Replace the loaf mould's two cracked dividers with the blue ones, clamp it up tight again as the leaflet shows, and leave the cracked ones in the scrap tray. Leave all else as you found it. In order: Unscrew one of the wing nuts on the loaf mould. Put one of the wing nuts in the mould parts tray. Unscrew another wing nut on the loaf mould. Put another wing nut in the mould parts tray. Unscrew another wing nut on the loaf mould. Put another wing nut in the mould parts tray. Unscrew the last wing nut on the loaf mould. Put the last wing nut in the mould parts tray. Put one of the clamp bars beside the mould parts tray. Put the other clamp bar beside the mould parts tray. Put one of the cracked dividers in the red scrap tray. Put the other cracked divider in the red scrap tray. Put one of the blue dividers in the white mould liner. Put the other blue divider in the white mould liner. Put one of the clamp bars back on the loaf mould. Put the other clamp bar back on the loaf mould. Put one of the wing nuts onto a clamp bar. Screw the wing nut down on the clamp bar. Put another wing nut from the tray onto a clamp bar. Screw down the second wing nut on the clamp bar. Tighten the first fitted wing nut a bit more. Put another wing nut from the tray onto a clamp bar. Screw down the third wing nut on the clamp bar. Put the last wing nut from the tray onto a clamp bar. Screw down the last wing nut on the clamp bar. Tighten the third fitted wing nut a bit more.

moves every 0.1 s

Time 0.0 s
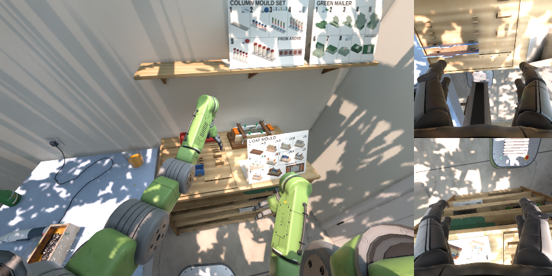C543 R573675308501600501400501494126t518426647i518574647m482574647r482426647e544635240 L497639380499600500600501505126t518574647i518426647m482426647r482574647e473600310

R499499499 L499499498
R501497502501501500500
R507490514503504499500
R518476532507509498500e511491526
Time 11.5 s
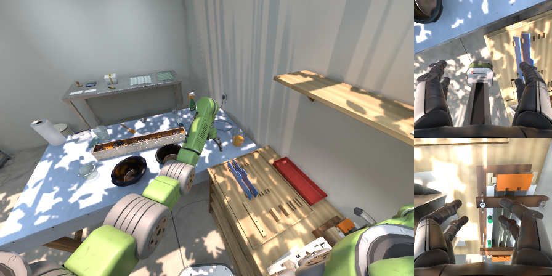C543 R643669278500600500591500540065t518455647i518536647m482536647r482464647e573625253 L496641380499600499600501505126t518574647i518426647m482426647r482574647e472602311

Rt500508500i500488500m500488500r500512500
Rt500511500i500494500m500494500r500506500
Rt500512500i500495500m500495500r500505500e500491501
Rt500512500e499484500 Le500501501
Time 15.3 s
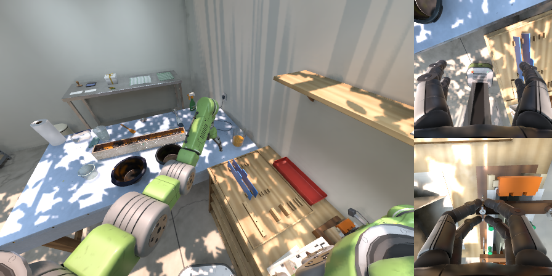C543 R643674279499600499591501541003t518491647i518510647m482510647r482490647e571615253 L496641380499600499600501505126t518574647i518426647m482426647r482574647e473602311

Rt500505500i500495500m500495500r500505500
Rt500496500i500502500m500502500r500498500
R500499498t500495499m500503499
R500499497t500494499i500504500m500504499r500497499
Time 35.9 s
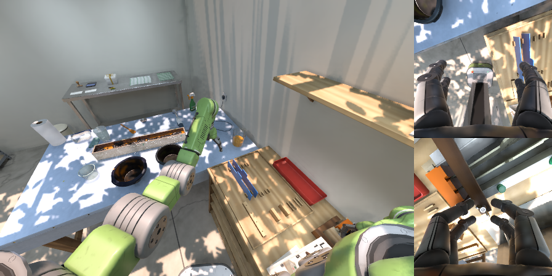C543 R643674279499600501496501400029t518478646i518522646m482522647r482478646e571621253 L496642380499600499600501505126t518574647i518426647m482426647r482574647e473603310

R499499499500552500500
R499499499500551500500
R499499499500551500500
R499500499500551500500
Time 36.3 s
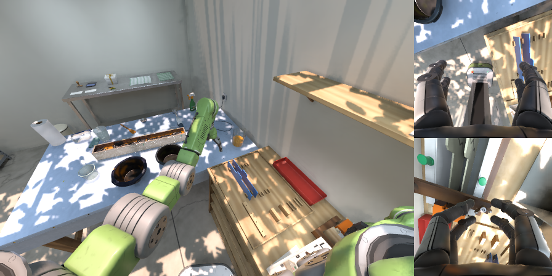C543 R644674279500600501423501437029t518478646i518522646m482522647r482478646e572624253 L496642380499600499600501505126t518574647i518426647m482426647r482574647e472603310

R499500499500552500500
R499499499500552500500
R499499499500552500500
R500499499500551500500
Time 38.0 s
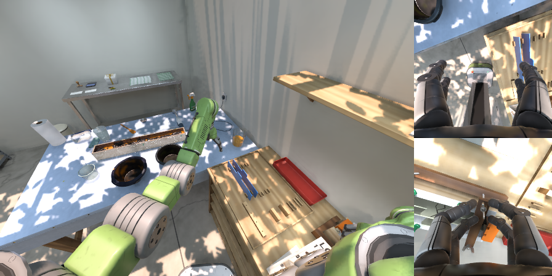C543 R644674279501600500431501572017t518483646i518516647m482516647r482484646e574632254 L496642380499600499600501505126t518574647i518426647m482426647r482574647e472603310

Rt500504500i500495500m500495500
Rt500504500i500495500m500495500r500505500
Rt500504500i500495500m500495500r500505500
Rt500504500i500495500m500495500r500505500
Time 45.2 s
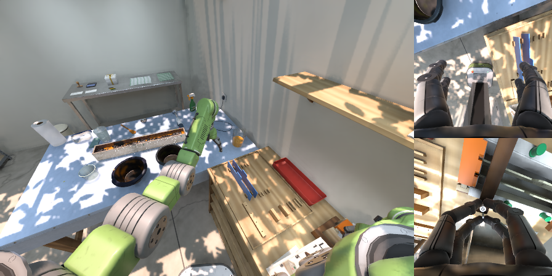C543 R643675279499600500569501428001t518491646i518509647m482508647r482492647e570618252 L496643380499600499600501505126t518574647i518426647m482426647r482574647e472603310

Rt500498500i500502500m500502500r500498500
Rt500498500i500502500m500502500r500498500
Rt500494500i500506500m500508500r500493500
Rt500488501i500511500m500513500r500488500
Rt500490500i500511500r500488500
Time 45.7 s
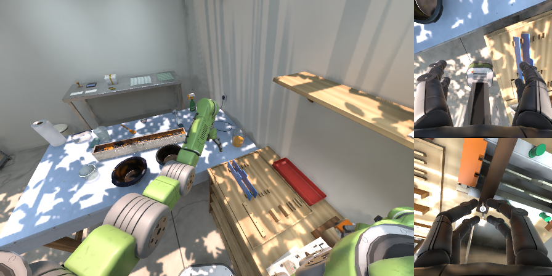C543 R643675279499600500569501428018t518482647i518516647m482517647r482484647e570618252 L496642380499600499600501505126t518574647i518426647m482426647r482574647e472603310

Rr500492500
hold
Rt500499500
R499498499500503500500
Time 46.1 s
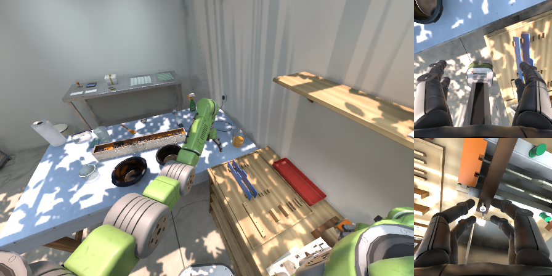C543 R643675279499600500569501428027t518478646i518522647m482522647r482478647e570618252 L496642380499600499600501505126t518574647i518426647m482426647r482574647e472603310

R500496500500516500500
R500495500500531499500
R500497499500542499500
R499499499500548500500
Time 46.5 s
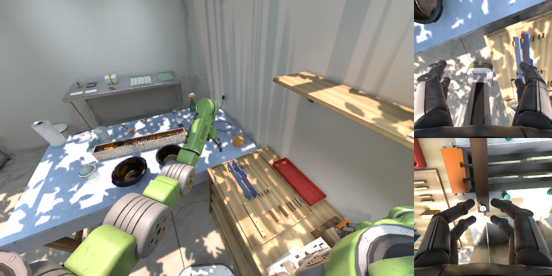C543 R643674279499600500529500404028t518478646i518522647m482522647r482478647e571620253 L496642380499600499600501505126t518574647i518426647m482426647r482574647e472603310

R500499499500551500500
R499500499500552500500
R499500499500552500500
R499500498500551500500
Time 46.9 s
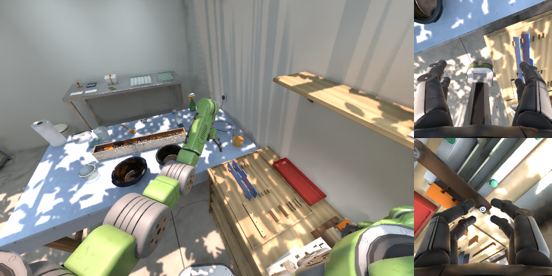C543 R643674279499600500464500407028t518478646i518522647m482522647r482478647e572623253 L496642380499600499600501505126t518574647i518426647m482426647r482574647e472603310

R499500499500551500500
R499500499500552500500
R499499499500552499500
R499500498500552500500
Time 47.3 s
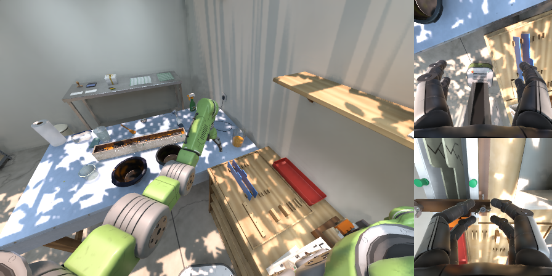C543 R644675279501600501407501464028t518478646i518522647m482522647r482478647e572627253 L496642380499600499600501505126t518574647i518426647m482426647r482574647e472603310

R499499499500551500500
R499499499500551500500
R499500499500551500500
R499500499500550500500
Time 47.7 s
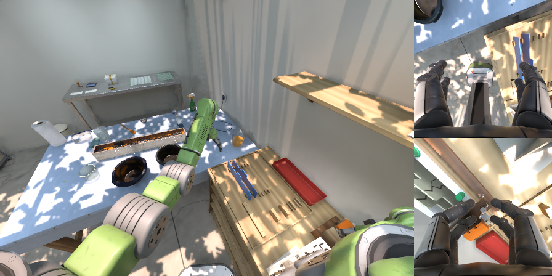C543 R644675278501600500407501537028t518478646i518522647m482522647r482478647e573631253 L496642380499600499600501505126t518574647i518426647m482426647r482574647e472603310

R499500499500545500500
R499499499500536500500
R499499499500520500500
R499498499500507500500
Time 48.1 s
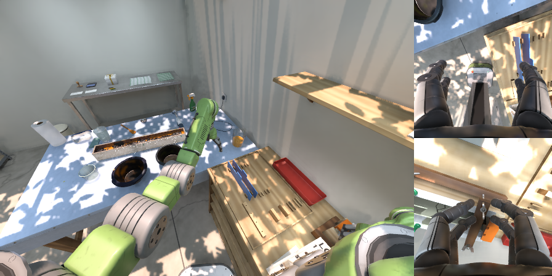C543 R644675278501600500431501572028t518478646i518522647m482522647r482478647e573633253 L496642380499600499600501505126t518574647i518426647m482426647r482574647e472603310

R499499499
hold
Rt500503500i500496500m500496500r500503500
Rt500509500i500490500m500494500r500509500
Rt500511500i500489500r500511500
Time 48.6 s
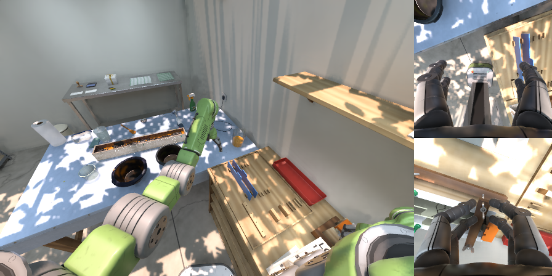C543 R644675278501600500431501572017t518484647i518517647m482518647r482483647e573633253 L496642380499600499600501505126t518574647i518426647m482426647r482574647e472603310

Rt500505500i500494500m500494500r500505500
Rt500504500i500496500m500494500r500504500
Rt500503499i500494498m500494498r500505498
R499499499500497500500t500507498i500489496m500490496r500510496
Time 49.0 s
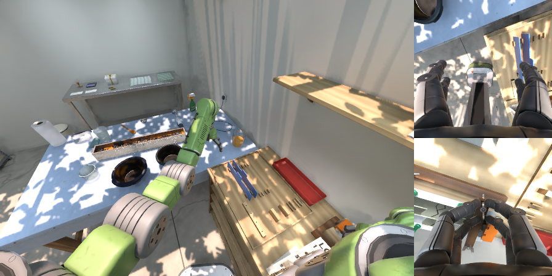C543 R644675278501600500430501572004t518490646i518510646m482511646r482490646e574633253 L496642380499600499600501505126t518574647i518426647m482426647r482574647e472603310

R499499499500484500500t500500501i500500499m500498500r500501500
R499499498500470500500t500498501i500502501m500501501
R499499498501458500500i500503501r500497502
R499499499501451500500
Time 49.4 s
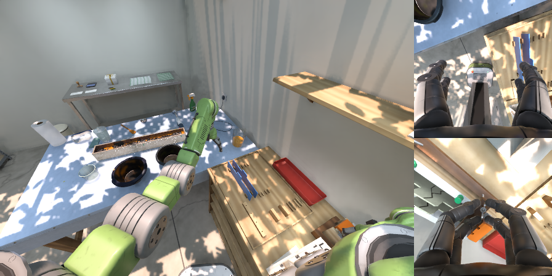C543 R644675278500600501406500533007t518489647i518512647m482510646r482488647e573631253 L496642380499600499600501505126t518574647i518426647m482426647r482574647e472603310

R499499499500449500500
R499499499500448499500
R499499499500448499500i500497499
R499499499500449500500r500502499
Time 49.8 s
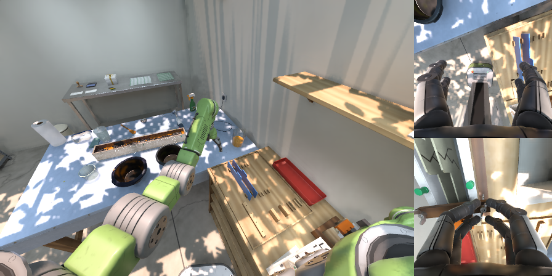C543 R644675279500600501408501460008t518489647i518513647m482511646r482487648e572628253 L496642380499600499600501505126t518574647i518426647m482426647r482574647e472603310

R498499499500449500500i500496499r500503499
R498499499500448500500
R499499499500448500500r500504498
R499499499501448500500i500496498
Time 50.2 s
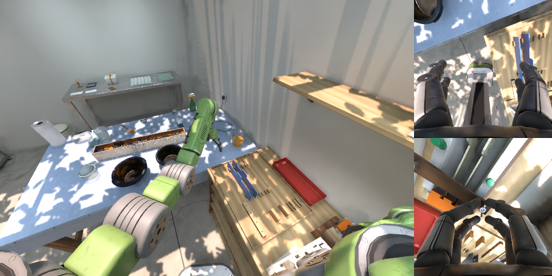C543 R643675279499600500460500408007t518489647i518512647m482511646r482487647e572625253 L496642380499600499600501505126t518574647i518426647m482426647r482574647e472603310

R499499499501448500500r500505498
R499498499500448500500
R498498499500449500500
R498498499500450500500i500497499r500505499
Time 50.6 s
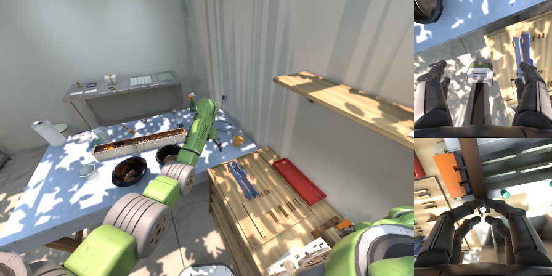C543 R643675279499600500533500406006t518489647i518511646m482511646r482488647e571621253 L496642380499600499600501505126t518574647i518426647m482426647r482574647e472603310

R499499498501455500500e499490500
R499499498501464500500
R499499498500480499500i500497499
R499499499500493499500
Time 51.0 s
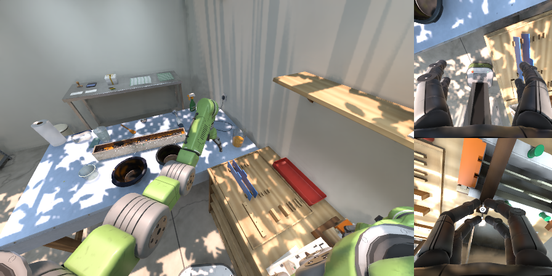C543 R643675279499600500569500428005t518489647i518510646m482511646r482490647e571618253 L496642380499600499600501505126t518574647i518426647m482426647r482574647e472603310

R499499499500499500500
hold
Ri500498500
Rr500502498
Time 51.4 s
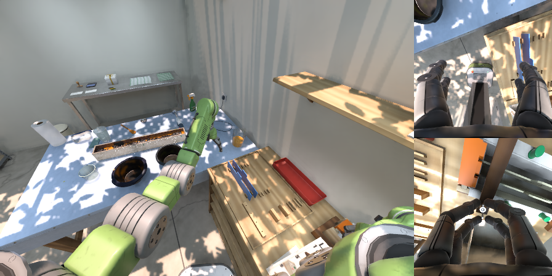C543 R643675279499600500569501428005t518489647i518510646m482511646r482490647e571618253 L496642380499600499600501505126t518574647i518426647m482426647r482574647e472603310

Ri500499500
R499500499
R499501499r500502499
hold
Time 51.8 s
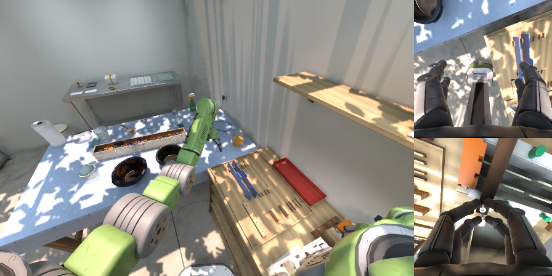C543 R643675279499600500569501428005t518489647i518510647m482511646r482490646e571619253 L496642380499600499600501505126t518574647i518426647m482426647r482574647e472603310

Ri500500499r500501500
hold
hold
Rt500495500i500506500m500505500r500495500
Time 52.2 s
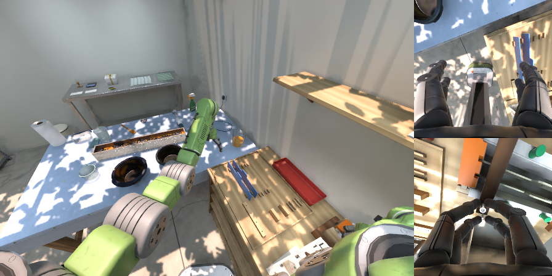C543 R643675279499600500569501428005t518489647i518510646m482511646r482490646e571619253 L496642380499600499600501505126t518574647i518426647m482426647r482574647e472603310

Rt500489500i500513500m500511500r500488500
Ri500512501r500486501
Ri500508501r500491501
Rr500497501
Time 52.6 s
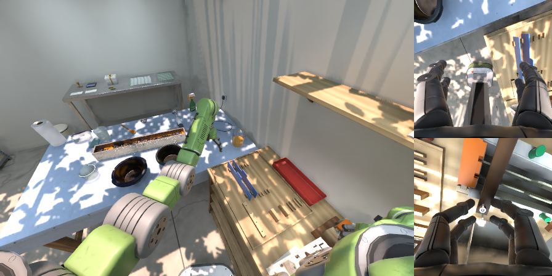C543 R643675279499600500569501428028t518478647i518522647m482521646r482478647e571619253 L496642380499600499600501505126t518574647i518426647m482426647r482574647e472603310

hold
R499499498500507500500m500501500
R499499499500520500500
R499499499500534500500
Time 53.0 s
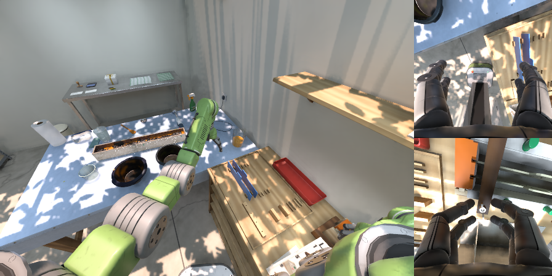C543 R643675279499600500554501416028t518478647i518522647m482522646r482478647e571619253 L496642380499600499600501505126t518574647i518426647m482426647r482574647e472603310

R499499499500544500500
R499499499500550499500
R499499499500551499500
R499499499500551500500
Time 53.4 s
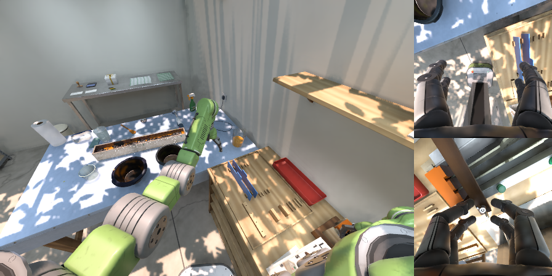C543 R643675279500600500486500401028t518478647i518522647m482522646r482478647e571623253 L496642380499600499600501505126t518574647i518426647m482426647r482574647e472603310

R499499499500552500500
R499499498500552500500
R498500499500552500500
R499499499500551500500
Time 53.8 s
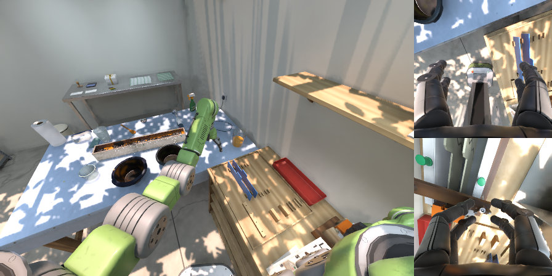C543 R643675279500600501422500437028t518478647i518522647m482522646r482478647e572626253 L496642380499600499600501505126t518574647i518426647m482426647r482574647e472603310

R499499499500551500500
R499499499500552500500
R499499499500551500500
R499499499500551500500
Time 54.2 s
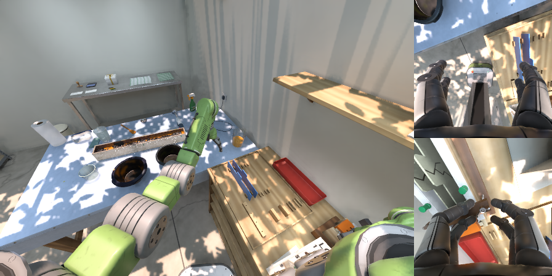C543 R644675279500600500400500506028t518478647i518522647m482522646r482478647e572629253 L496642380499600499600501505126t518574647i518426647m482426647r482574647e472603310

R499499499500551500500
R499499498500549500500
R499500499500543500500
R499500499500531500500
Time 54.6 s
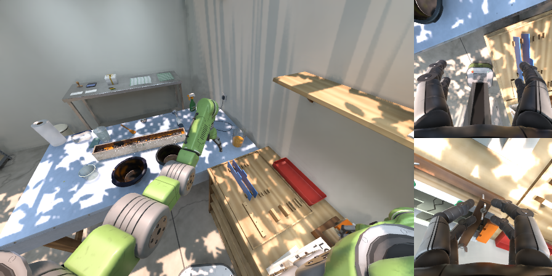C543 R644675278501600500425501566028t518478647i518522647m482522646r482478647e573632253 L496642380499600499600501505126t518574647i518426647m482426647r482574647e472603310

R499499499500516500500
hold
hold
hold
Rt500505500i500495500m500495500r500506500
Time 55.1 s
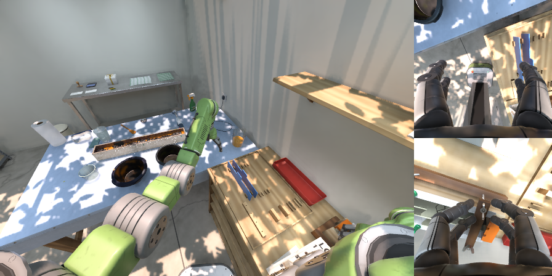C543 R644675278501600500431501572028t518478647i518522647m482522646r482478647e573633253 L496642380499600499600501505126t518574647i518426647m482426647r482574647e472603310

Rt500511500i500489500m500490500r500511500
Rt500503499i500496499m500496499r500504499
Rt500506498i500490497m500491497r500510497
Rt500503500i500496500m500497500r500504500
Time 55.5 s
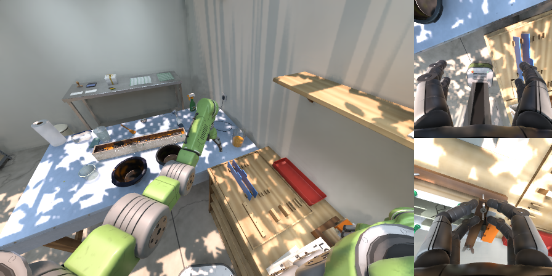C543 R644675278501600500431501572011t518486646i518513645m482513645r482488646e573633253 L496642380499600499600501505126t518574647i518426647m482426647r482574647e472603310

Rt500503501
Rt500502501i500499501m500499502
Rt500502499i500497499m500498499r500503499
R499499499500493500500t500506498i500491497m500492497r500509497
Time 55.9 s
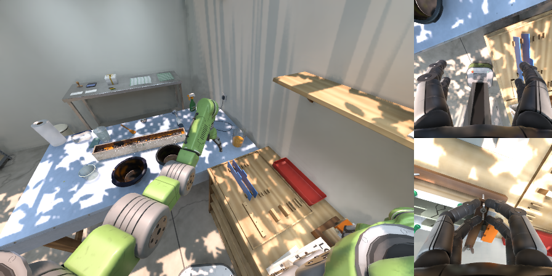C543 R644675278501600500430501572005t518489646i518511646m482511646r482490646e573633253 L496642380499600499600501505126t518574647i518426647m482426647r482574647e472603310

R499499499500480500500t500501500i500499500m500499500r500499500
R499499499501466500500t500499501
R499499499501456500500i500502501m500502502
R499499499500450500500
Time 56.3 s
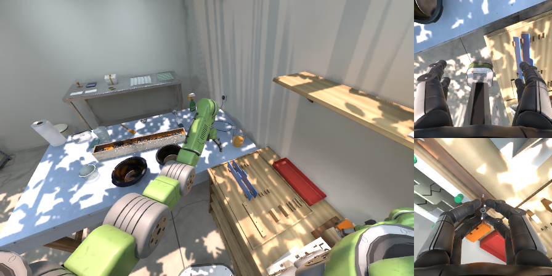C543 R644675278500600501404500528007t518490646i518512647m482511647r482488647e573631253 L496642380499600499600501505126t518574647i518426647m482426647r482574647e472603310

R499499499500449500500
R499499499500448500500
R499499499500448500500r500502499
R499499499500448499500i500497499r500503499
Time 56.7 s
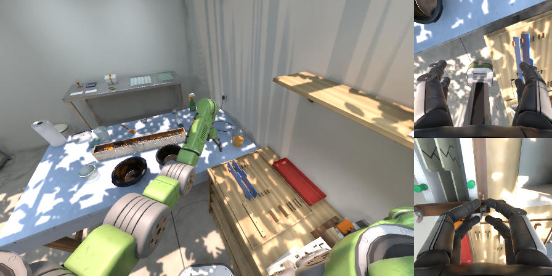C543 R644675279500600500411500455008t518489647i518513648m482511647r482487647e572628253 L496642380499600499600501505126t518574647i518426647m482426647r482574647e472603310

R499499499501448499500
R498499499501448500500r500504499e498489500
R498499499500449500500i500496498
R499499499500449500500r500505499
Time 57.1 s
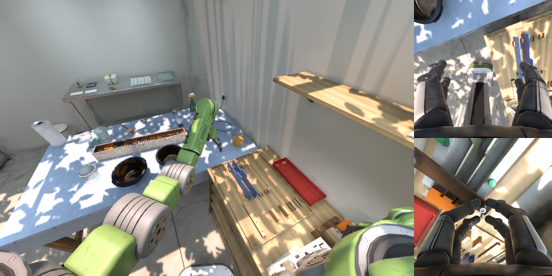C543 R643675279499600501465500406007t518489647i518512647m482511647r482487647e571624253 L496642380499600499600501505126t518574647i518426647m482426647r482574647e472603310

R499499499500448500500i500496498
R499498498500448500500r500505499
R498498498500448500500r500505498
R499499498500451500500i500496499r500505498
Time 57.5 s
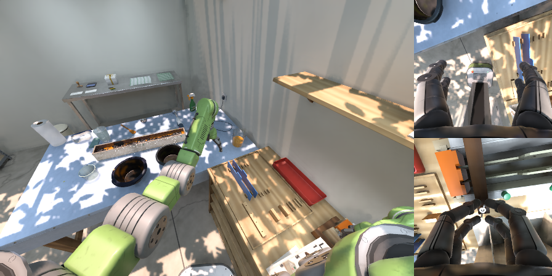C543 R643675279499600500538500408006t518489647i518511646m482511647r482489647e571620253 L496643380499600499600501505126t518574647i518426647m482426647r482574647e472603310

R499499499501457500500r500505498
R499499499501469500500
R499499499500484499500
hold
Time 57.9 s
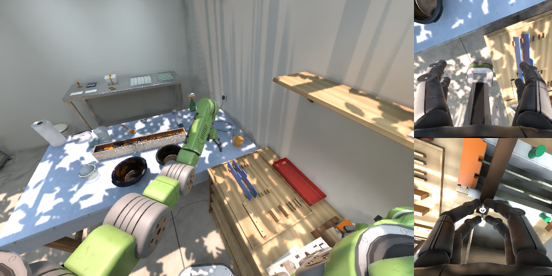C543 R643675279499600500570500428004t518489647i518509646m482511647r482490646e571619253 L496642380499600499600501505126t518574647i518426647m482426647r482574647e472603310

R499499499500500500500i500499500
hold
hold
Rt500505500i500499500m500494500r500501500
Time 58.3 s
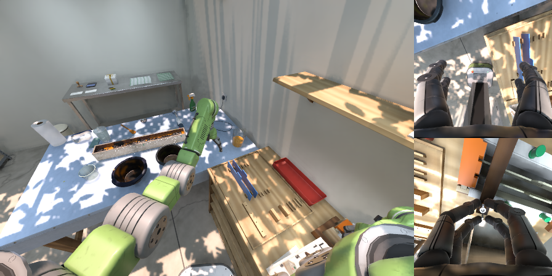C543 R643675279499600500569500428004t518489647i518510646m482511647r482490646e571619253 L496642380499600499600501505126t518574647i518426647m482426647r482574647e472603310

Ri500501500r500499500
Rt500505500m500494499
Rt500501499i500496499m500497498r500504499
Rt500505497i500491497m500493496r500509497
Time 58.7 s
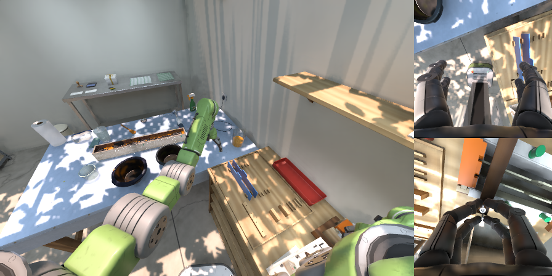C543 R643675279499600500569500428001t518493647i518510646m482506647r482490647e571619253 L496642380499600499600501505126t518574647i518426647m482426647r482574647e472603310

Rt500508495i500487494m500488493r500514494
R499498499i500487494m500488494
R499497499
R499496499i500488495
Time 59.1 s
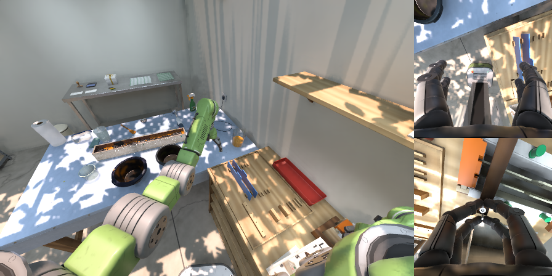C543 R643675279499600500569501428000t519494646i518508646m482505646r482491646e571619253 L496642380499600499600501505126t518574647i518426647m482426647r482574647e472603310

hold
hold
hold
hold
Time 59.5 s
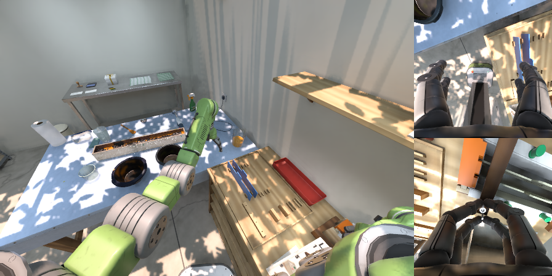C543 R643675279499600500569500428000t519494646i518508646m482505646r482491646e570619252 L496642380499600499600501505126t518574647i518426647m482426647r482574647e472603310

hold
R499499499 L498496497
hold
hold
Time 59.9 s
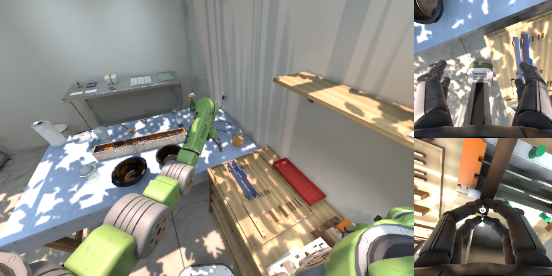C543 R643675279499600500569500428000t519494646i518508646m482505646r482491646e571619253 L496642380499600500600501505126t518574647i518426647m482426647r482574647e472603310

L499500498
Rt500506497i500490495m500491496r500511495
Rt500503499i500496498m500496498r500505498
Rt500499500i500501500m500501500r500499500
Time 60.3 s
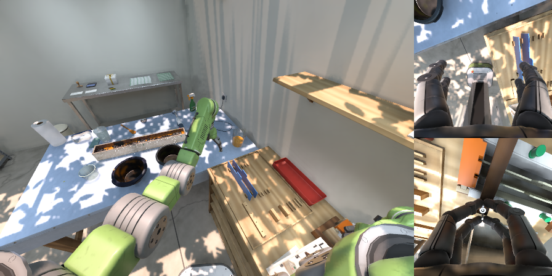C543 R643675279499600500569500428000t519493646i518509646m482506646r482491646e571619253 L496642380499600499600501505126t518574647i518426647m482426647r482574647e472603310

Rt500499500i500501500m500501500
Rt500498500i500502500m500502500r500498500
Rt500498500i500502500m500502500r500498500
Rt500495500i500504500m500505500r500496500
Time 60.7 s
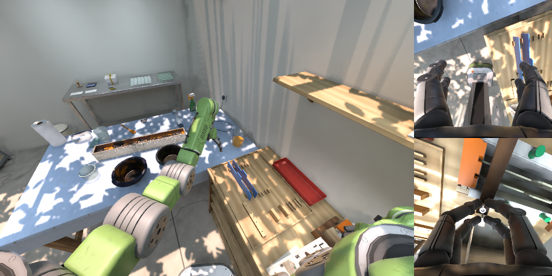C543 R643675279499600500569500428004t519491646i518511646m482508646r482488646e571619253 L496642380499600499600501505126t518574647i518426647m482426647r482574647e472603310

Rt500490500i500510500m500512500r500490500
Rt500489500i500510500m500513500r500490500
Rt500491500
hold
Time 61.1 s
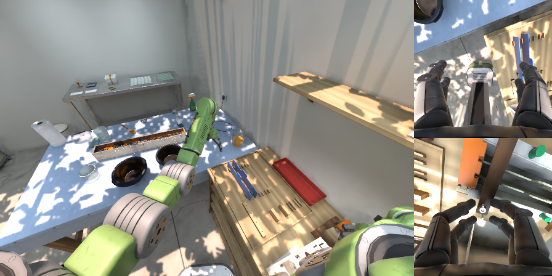C543 R643675279499600500569500428026t519479646i518521646m482521646r482479646e571619253 L496642380499600499600501505126t518574647i518426647m482426647r482574647e472603310

hold
R499499499500501500500
R499497499500512500500
R499497498500526500500
R499498498500539500500
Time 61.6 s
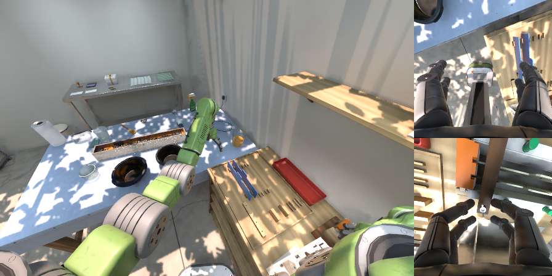C543 R643675279499600500555500417028t519478646i518522646m482522646r482478647e571619253 L496642380499600499600501505126t518574647i518426647m482426647r482574647e472603310

R499499499500547500500
R499499499500550499500
R499499499500551499500
R499499499500551500500
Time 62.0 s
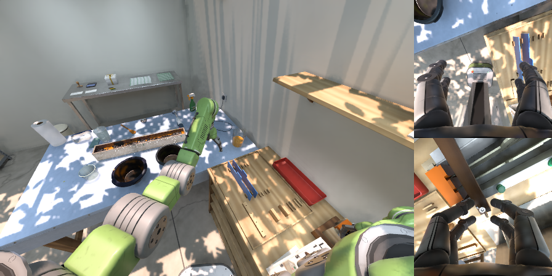C543 R643675279500600500488500401028t519478646i518522646m482522646r482478647e571623253 L496642380499600499600501505126t518574647i518426647m482426647r482574647e472603310

R499499499500552500500
R499500499500552500500
R499500499500552500500
R499499499500551500500
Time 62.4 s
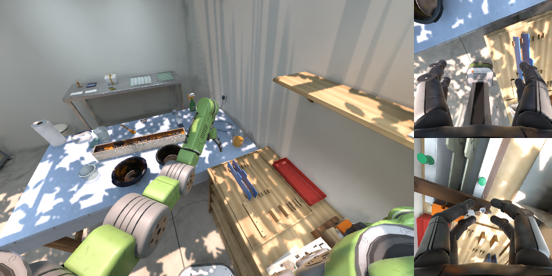C543 R644675279500600501424500435028t519478646i518522646m482522646r482478647e572626253 L496642380499600499600501505126t518574647i518426647m482426647r482574647e472603310

R499499499500551500500
R499499499500551500500
R499499499500552500500
R499500499500552500500
